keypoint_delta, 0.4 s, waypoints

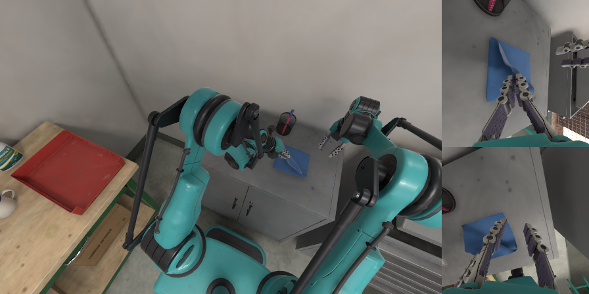R 473 706 442, 1 100 0, 54 0 -84, 41. L 298 746 436, 67 73 13, 74 -67 -6, 3. Camera 816, 0 84 54, 100 0 0

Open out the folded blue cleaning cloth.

R444522517512499507486499494 L496502499506495500500501501
